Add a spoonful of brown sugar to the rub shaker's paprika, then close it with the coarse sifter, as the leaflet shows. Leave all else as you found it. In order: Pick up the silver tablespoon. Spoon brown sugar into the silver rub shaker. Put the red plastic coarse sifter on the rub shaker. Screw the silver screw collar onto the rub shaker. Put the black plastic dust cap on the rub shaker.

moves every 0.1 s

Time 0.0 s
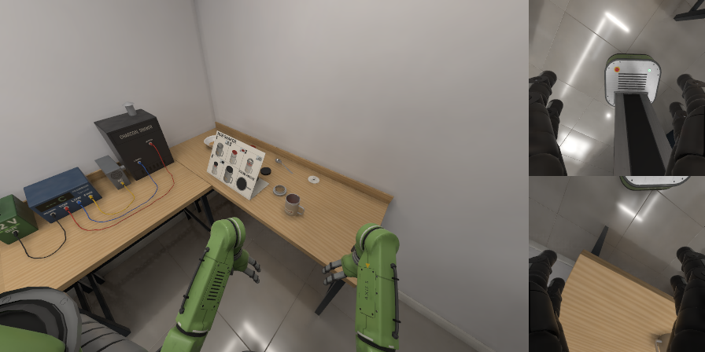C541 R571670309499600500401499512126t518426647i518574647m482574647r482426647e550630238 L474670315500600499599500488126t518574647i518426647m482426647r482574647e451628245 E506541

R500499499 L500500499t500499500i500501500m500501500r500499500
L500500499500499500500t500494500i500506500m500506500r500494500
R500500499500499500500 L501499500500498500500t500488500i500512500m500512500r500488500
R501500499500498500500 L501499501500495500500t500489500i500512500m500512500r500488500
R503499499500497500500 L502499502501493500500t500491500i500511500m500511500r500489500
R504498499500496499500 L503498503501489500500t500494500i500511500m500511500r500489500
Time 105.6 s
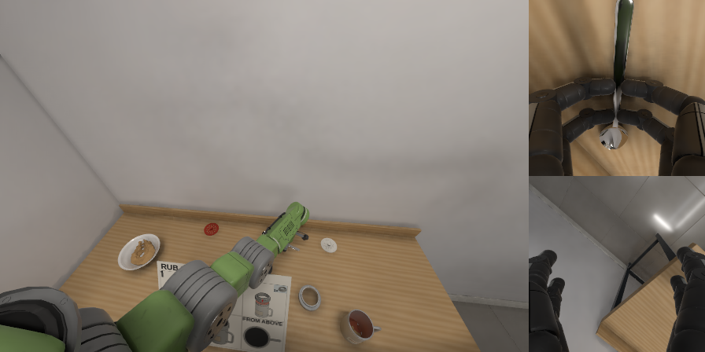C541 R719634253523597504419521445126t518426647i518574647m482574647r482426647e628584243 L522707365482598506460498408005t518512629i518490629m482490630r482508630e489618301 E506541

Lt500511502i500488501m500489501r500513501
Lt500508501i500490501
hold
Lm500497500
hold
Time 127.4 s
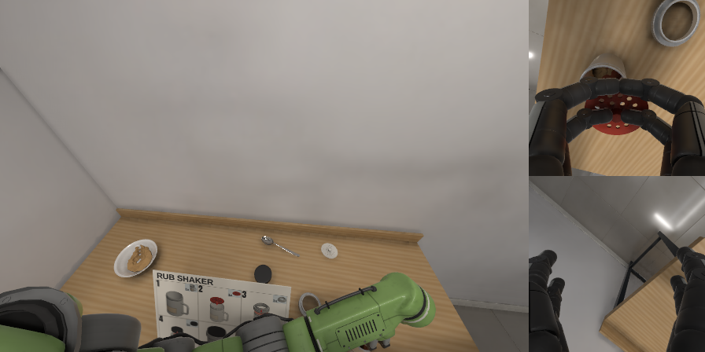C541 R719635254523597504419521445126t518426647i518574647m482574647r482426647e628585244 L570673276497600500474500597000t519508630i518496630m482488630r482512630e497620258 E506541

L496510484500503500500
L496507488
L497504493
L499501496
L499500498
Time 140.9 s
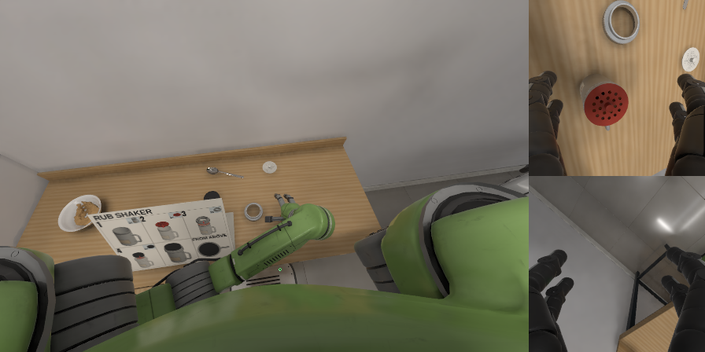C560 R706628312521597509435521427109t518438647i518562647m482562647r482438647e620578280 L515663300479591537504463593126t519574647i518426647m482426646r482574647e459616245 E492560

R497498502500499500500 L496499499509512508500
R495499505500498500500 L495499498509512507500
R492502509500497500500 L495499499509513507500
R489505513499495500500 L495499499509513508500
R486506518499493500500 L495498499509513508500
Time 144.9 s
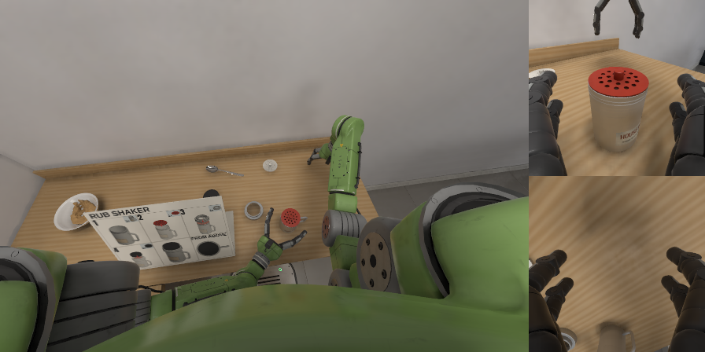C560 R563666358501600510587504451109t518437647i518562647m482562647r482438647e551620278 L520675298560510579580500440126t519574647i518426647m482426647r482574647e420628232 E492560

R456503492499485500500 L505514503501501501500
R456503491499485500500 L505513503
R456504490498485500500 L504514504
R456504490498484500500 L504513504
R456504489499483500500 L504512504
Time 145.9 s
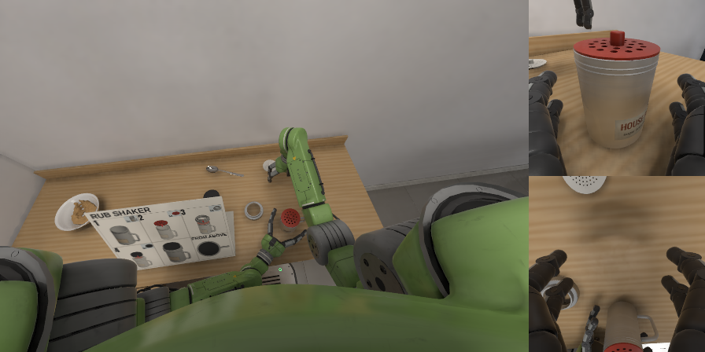C560 R522670348499600506600501504109t518437647i518562647m482562647r482438647e541621271 L523687302560509579580500440126t519574647i518426647m482426647r482574647e429634232 E492560

R465502482498483500500
R466502482499483500500
R469501481499483500500
R471501480499483500500
R473503478499483500500
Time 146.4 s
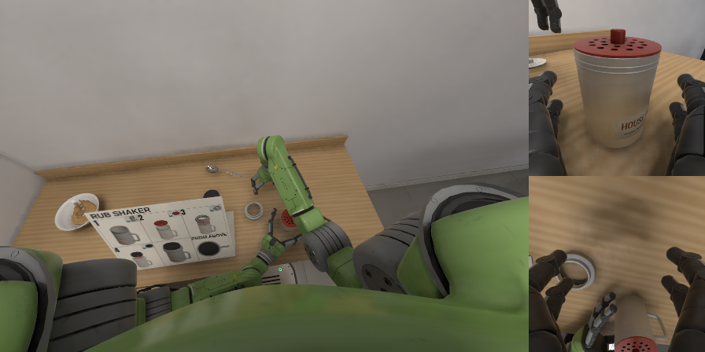C560 R503672338499600503593500537109t518437647i518562647m482562647r482438647e538621268 L523687302560510579580500440126t519574647i518426647m482426647r482574647e429634232 E492560

R474505477499483500500
R475507477499483500500
R477508477499484499500
R481509476498485499500 L500500499500501500500
R484509478499486500500
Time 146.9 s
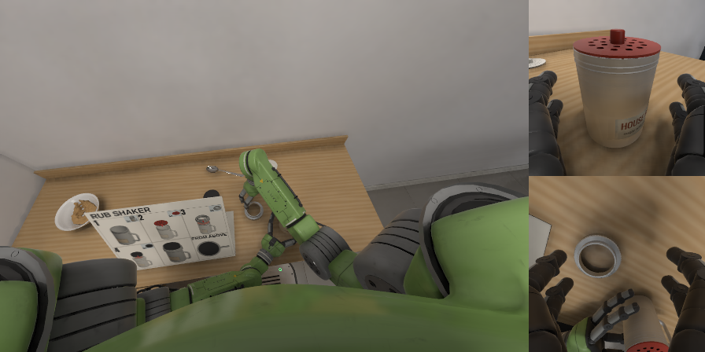C560 R491676326501600501579499562109t518437647i518562647m482562647r482438647e537622265 L523687302561510579579500439126t519574647i518426647m482426647r482574647e429634232 E492560

R487509480499488500500
R490508483499490500500
R494506485499492500500
R496505488500494501500
R497503492500496501500
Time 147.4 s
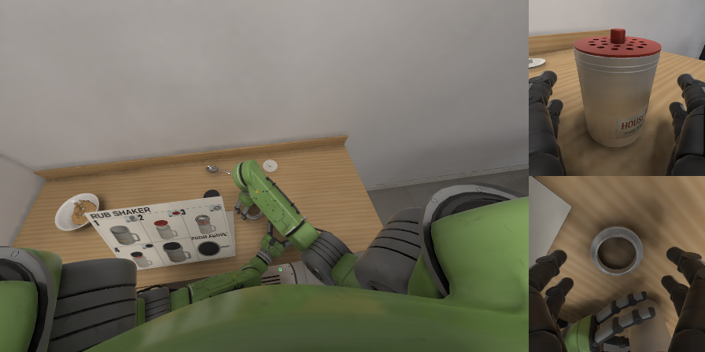C560 R487679319500600501568499573109t518437647i518562647m482562647r482438647e538623261 L523687302561510579579500439126t519574647i518426647m482426647r482574647e429634232 E492560

R498502496
R500500498
hold
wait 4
R501501500
R502503500 L501500500
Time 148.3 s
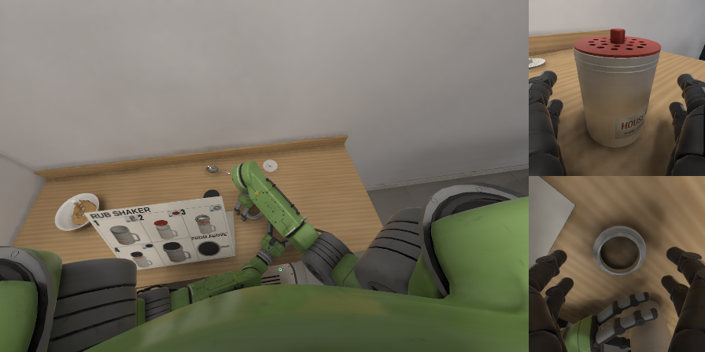C560 R487680318500600500568500574109t518437647i518562647m482562647r482438647e538623261 L523687302561510579579500439126t519574647i518426647m482426647r482574647e429634232 E492560

hold
R502501499
hold
hold
R500503500 L501503499t500498500i500501500m500502500r500498500
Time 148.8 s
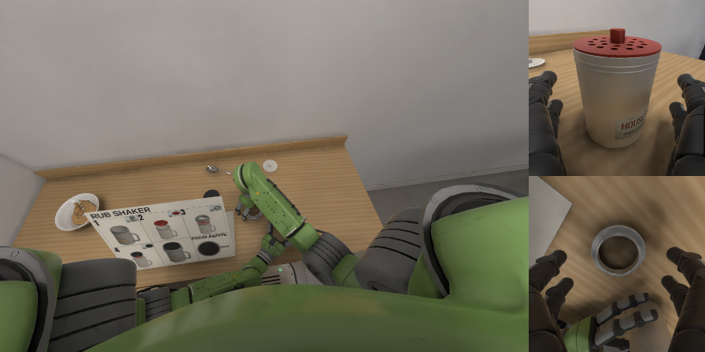C560 R487681318500600500568500574109t518437647i518562647m482562647r482438647e538624261 L523687302561510579579500439126t519574647i518426647m482426647r482574647e429634232 E492560

R500505500 L500504499t500495500i500505500m500505500r500495500
R501507500 Lt500495500m500505500r500495500
R501507499 Lt500495500i500504500m500505500r500495500
R501510499 L500500500t500496500i500504500m500505500r500495500
R501512499 Li500504500m500505500r500495500
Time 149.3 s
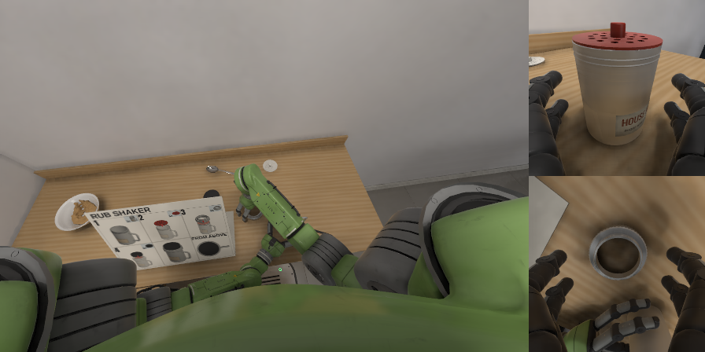C560 R488685318500600500568500574109t518437647i518562647m482562647r482438647e539625261 L523688302561510579579500439119t519567647i518432647m482433647r482567647e430635232 E492560

R501514499 Lt500498500i500504500m500504500r500496500
R501515499 Lt500497500i500503500m500504500r500496500
R501515499 Li500503500m500504500r500496500
R501515499 Lt500497500i500503500m500504500r500496500
R501512500500500500500 Lt500497500i500503500m500504500r500496500
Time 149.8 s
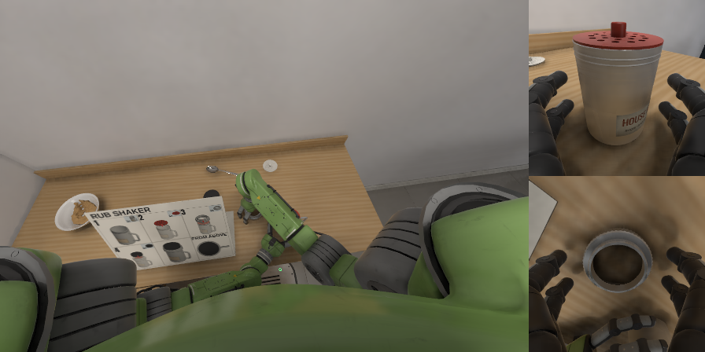C560 R488692318500600500568500574109t518437647i518562647m482562647r482438647e539627261 L523688302561510579579500439109t519563647i518438647m482440647r482560647e430635232 E492560

R501509500 Lt500496500i500503500m500504500r500496500
R501507499 Li500503500m500504500r500496500
Lt500497500i500503500m500504500r500496500
R500501499 Lt500497500i500503500m500504500r500496500
Lt500497500i500504500m500504500r500496500
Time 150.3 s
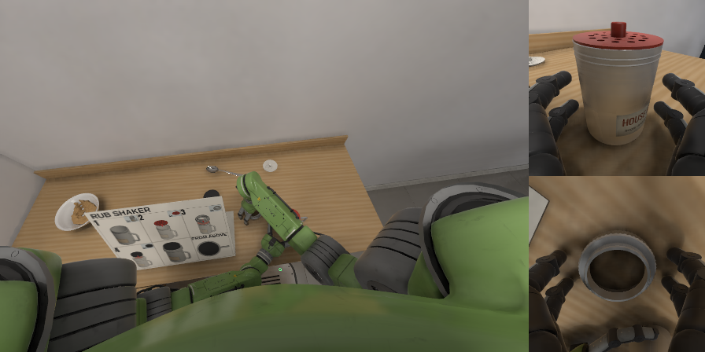C560 R488696318500600500568500574109t518437647i518562647m482562647r482438647e539628261 L523688302561510579579500439098t519557647i518443647m482446647r482554647e430635232 E492560

Lt500496500m500505500r500495500
Li500504500m500505500r500495500
Lt500496500i500504500m500505500r500495500
Lt500497500m500505500r500495500
R501499499 L500499499t500496500i500504500m500505500r500495500
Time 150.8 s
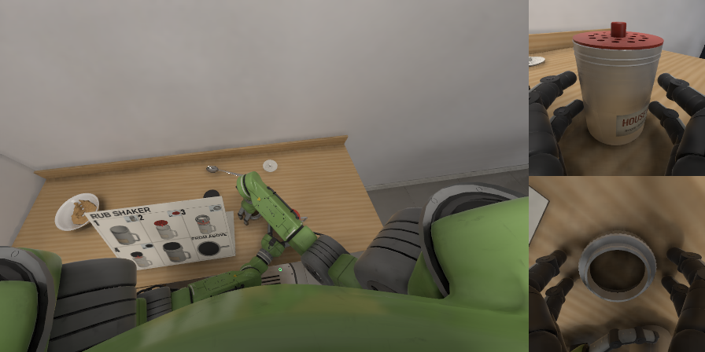C560 R488696318500600500568500574109t518437647i518562647m482562647r482438647e539628261 L523688302561510579579500439088t519552647i518448647m482453647r482547647e430635232 E492560

R501497499 L500497499t500497500i500504500m500505500r500495500
Lt500496500i500504500m500505500r500495500
R500499500 Lt500496500i500504500m500501500r500495500
Lt500496500i500504500m500499500r500501500
Lt500496500i500504500r500501500
Lt500497500i500504500
Lt500496500i500504500
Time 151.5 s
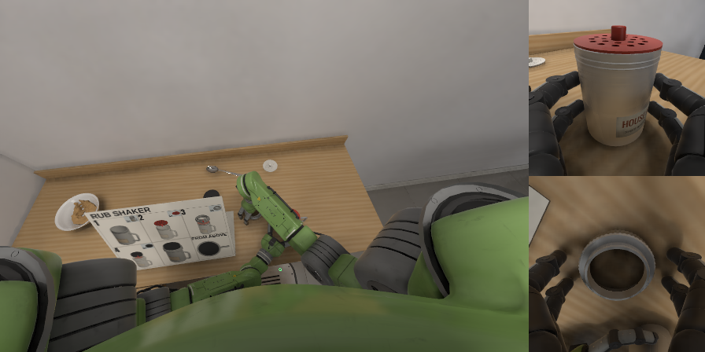C560 R488695318500600500568500574109t518438647i518562647m482562647r482438647e539628261 L523688302561510579579500439073t519544647i518455647m482454647r482545647e429635232 E492560

Rt500507500i500496500m500496500r500504500 Lt500496500i500499500
Rt500508500i500495500m500495500r500505500 Lt500498500i500504500m500504500r500496500
R501501500t500506500 Lt500484497i500525496m500525496r500475496
Ri500495500m500495500r500505500 Lt500470493i500544488m500544489r500457488
Ri500495500m500495500r500505500 Lt500464490i500552482m500551483r500450482
R500500499i500495500m500495500r500505500
Rt500502500i500495500m500495500r500505500 Li500550482
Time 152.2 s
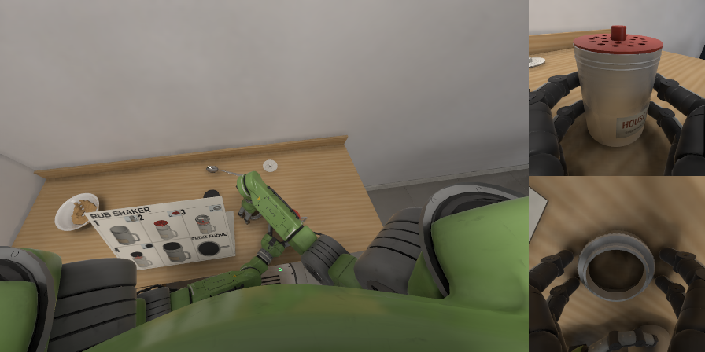C560 R488695318500600500568500574093t518445647i518554647m482554647r482446647e539628261 L523688302561510579579500439068t519541646i518457646m482457646r482542646e429635232 E492560

Rt500503500i500495500m500495500r500505500
Rt500503500i500495500m500495500r500505500
Rt500503500i500495500m500495500r500505500
Rt500503500i500495500m500495500r500505500
Rt500504500i500495500m500495500r500505500
Rt500504500i500495500m500495500r500505500
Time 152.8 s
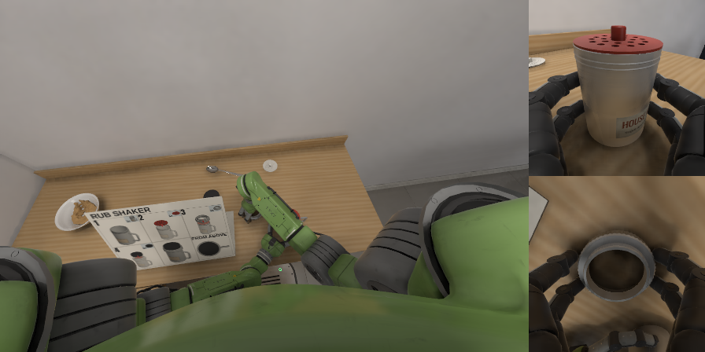C560 R488696318500600500568500574079t518451647i518546647m482546647r482454647e539628261 L523688302561510579579500439068t519541646i518457646m482457646r482541646e429635232 E492560

Rt500504500i500499500m500495500r500501500
Rt500504500m500501500
Rt500501500i500498500m500498500r500502500
Rt500515499i500476497m500477497r500524497
Rt500528495i500457489m500457489r500543490
Rt500537491i500448481m500448481r500553482
Ri500449482m500450482
R500498500
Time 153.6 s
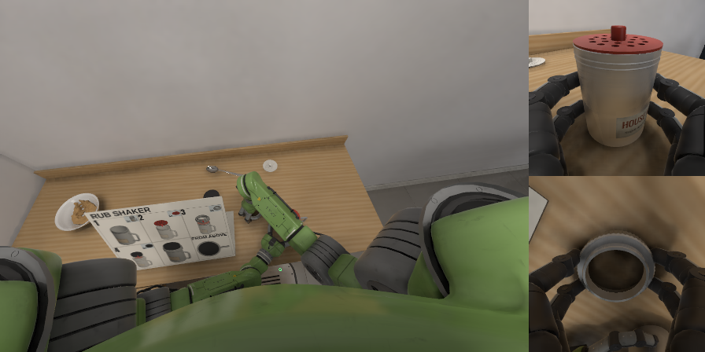C560 R488696318500600500568500574071t519456646i518543646m482542646r482456646e539628261 L523688302561510579579500439068t519541646i518457646m482457646r482541646e429635232 E492560

R500497500
R500494500t499534492
R500491499
R501487499
R501485498
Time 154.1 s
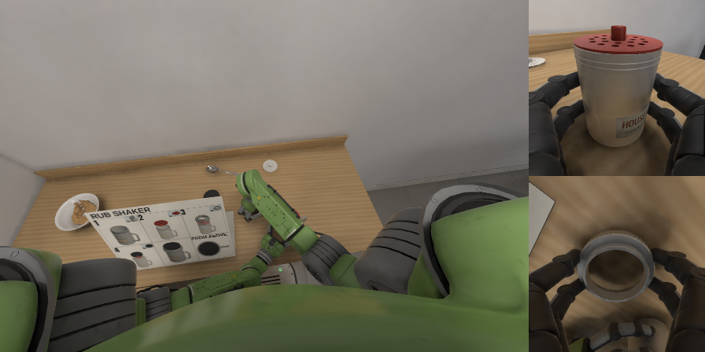C560 R488691318500600500567500574071t519456646i518543646m482542646r482456646e539627260 L523688302561510579579500439068t519541646i518457646m482457646r482541646e429635232 E492560

R502481498
R502477498
R504475498500501500500
R506474498500503500500
R509474497500504499500
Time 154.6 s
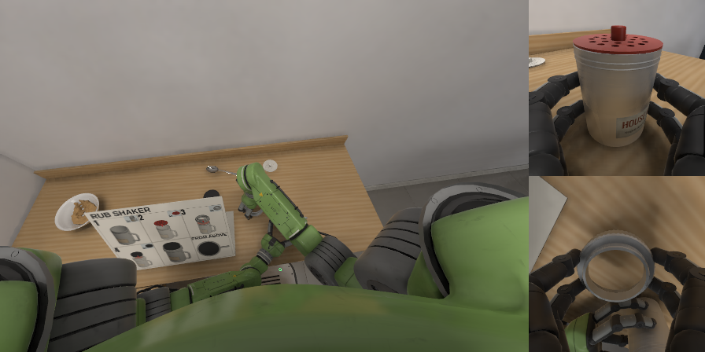C560 R490681318500600501569500573071t519456646i518543646m482542646r482456646e540624259 L523688302561510579579500439068t519541646i518457646m482457646r482541646e429635232 E492560

R511475495500504499500
R513476494499504500500
R515477493499504500500
R517478493500504499500
R518480492500504499500
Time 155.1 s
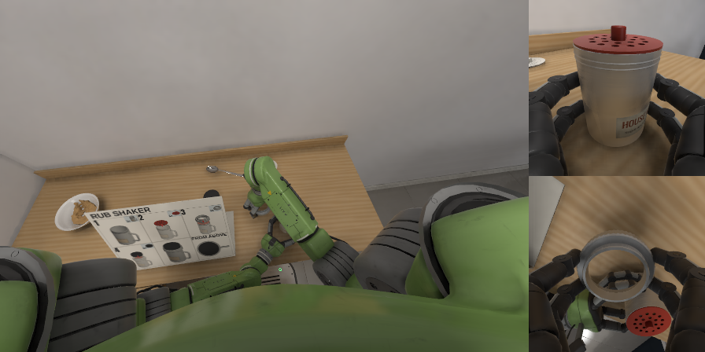C560 R497668315500600501574500567071t519456646i518543646m482542646r482456646e544619255 L523688302561510579579500439068t519541646i518457646m482457646r482541646e429635232 E492560

R520482492499503499500
R522484492499503499500
R523486492500503499500e509496487
R524489492500503500500
R525492490
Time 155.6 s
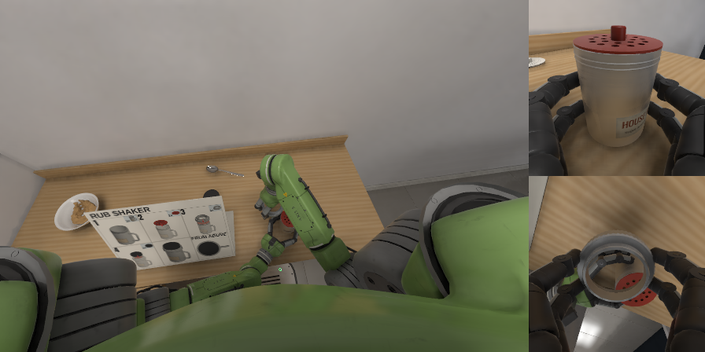C560 R509659311499600500578500563071t519456646i518543646m482542646r482456646e549616248 L523687302561510579579500439068t519541646i518457646m482457646r482541646e429634232 E492560

R525494489499502499500e509500483
R525496488500502499500 Le502499501
R525498487
R524502488
R522507489
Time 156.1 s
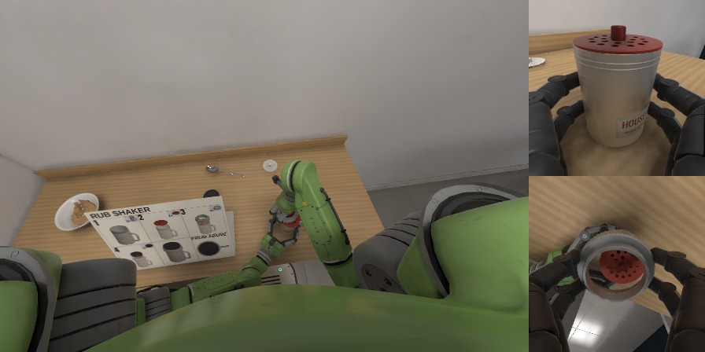C560 R521659305500600501579500561071t519456646i518543646m482542646r482456646e553615238 L523688302561510579579500439068t519541646i518457646m482457646r482541646e429634232 E492560

R516510491499500499500
R510513494
R505514497e501510496
R502512499
R500508500
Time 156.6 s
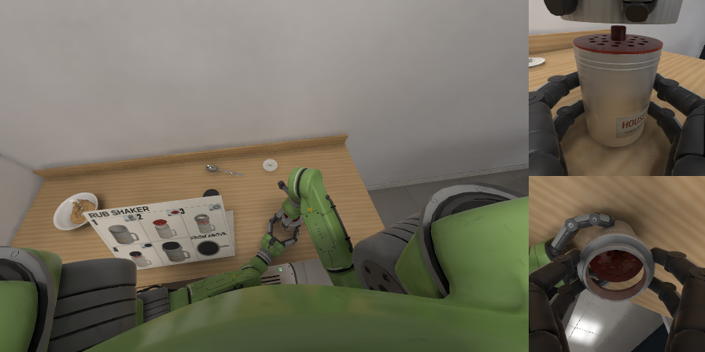C560 R526664303500600500579500561071t519456646i518543646m482542646r482456646e554617233 L523686302561510579579500439068t519541646i518457646m482457646r482541646e429634232 E492560

R500504500e500507500
R500503499 Le503497501
hold
R500499500
hold
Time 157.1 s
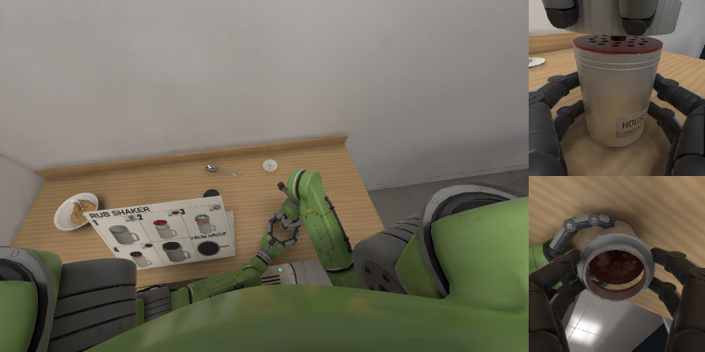C560 R526665303500600500579500561071t519456646i518543646m482542646r482456646e554619233 L523687302561510579579500439068t519541646i518457646m482457646r482541646e429633232 E492560

hold
R500501500
R500502500
R500504500
R500505500i501450482m501450482r501551482
R500505500i501450482m501450482r501551482
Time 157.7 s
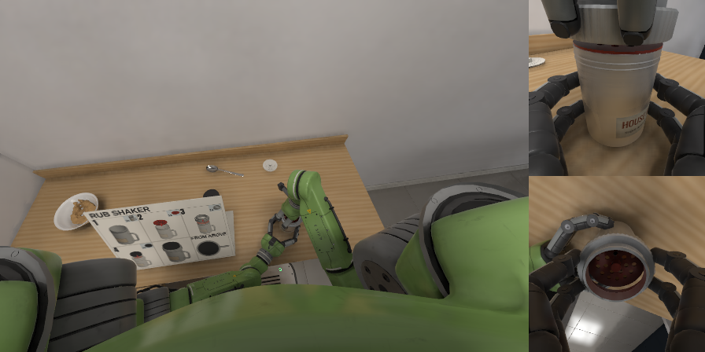C560 R526667303501600500579500561071t519456646i518543646m482542646r482456646e554619233 L523687302561510579579500439068t519541646i518457646m482457646r482541646e429633232 E492560

R500504500i501450482m501450482r501551482
Ri501450482m501450482r501551482
Ri501450482m501450482r501551482
Ri501450482m501450482r501551482
Ri501450482m501450482r501551482
Ri501450482m501450482r501551482
Ri501450482m501450482r501551482
Ri502450482m502450482r502551482
R499501500i502450482m502450482r502551482
R499502500i502450482m502450482r502551482
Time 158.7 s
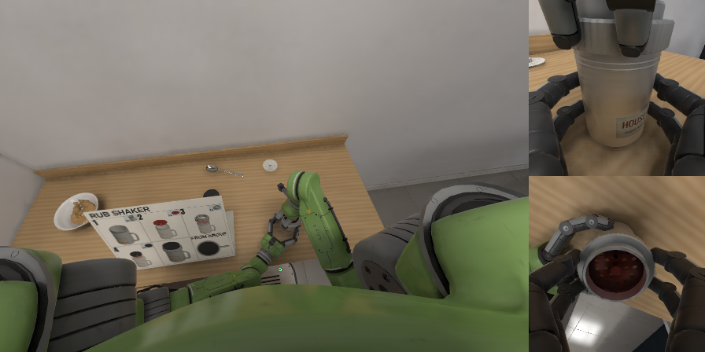C560 R525668303500600500579500561071t519456646i518543646m482542646r482456646e554620233 L523687302561510579579500439068t519541646i518457646m482457646r482541646e429633232 E492560

R500502499i502450482m502450482r502551482
R500502499i502450482m502450482r502551482
R500502499i502450482m502450482r502551482
R500502499i502450482m502450482r502551482
Ri502450482m502450482r502551482
